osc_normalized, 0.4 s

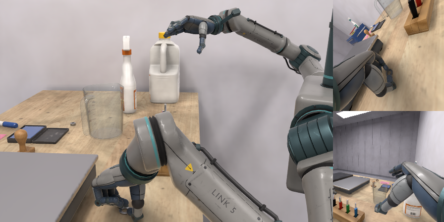R 493 -99 269, 9 79 -60, 80 30 52, 93, tips 15 -10 122, 21 103 119, 4 105 123, -13 105 119, -28 101 98. L 389 438 -3, 4 -1 -100, -94 34 -4, 1, tips 18 -31 104, 18 -63 104, 6 -33 81, -8 -30 73, -16 -31 64. Camera 71 908 381, 41 -86 -30, -90 -43 0

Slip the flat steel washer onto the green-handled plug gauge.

[0.000, 0.000, 0.000, 0.000, 0.000, 0.000, -1.00, 0.000, 0.000, 0.000, 0.000, 0.000, 0.000, 0.000, 0.000, 0.000, 0.000, 0.000, 0.000, 0.000, 0.000, 0.000, 0.001, -0.044, 0.197, -0.001, 0.000, -0.020, 1.00, 0.000, 0.000, 0.000, 0.000, 0.000, 0.000, 0.004, 0.005, -0.030, 0.001, 0.007, -0.025, -0.001, 0.005, -0.016]
